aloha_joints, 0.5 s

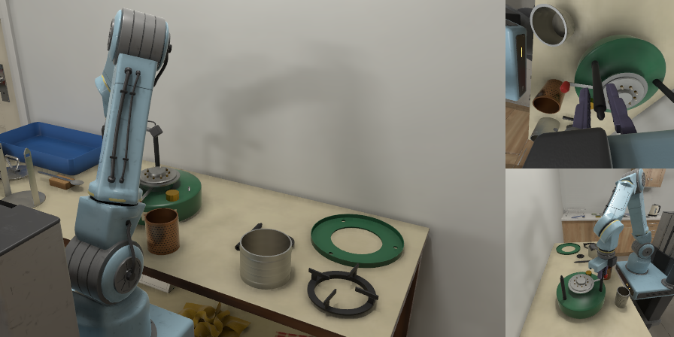R joints 3 21 49 112 -37 65 -90, 405 249 169, -1 0 -100, 80 60 0, 23. Torso joints 455. Camera -472 -569 668, 81 41 -41, 46 -89 1
[0.049, 0.371, 0.849, 1.952, -0.638, 1.133, -1.567, 0.31, 0.455]

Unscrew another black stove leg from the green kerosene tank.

[-0.139, 0.335, 0.636, 1.935, -0.543, 1.109, -0.554, 0.31, 0.455]
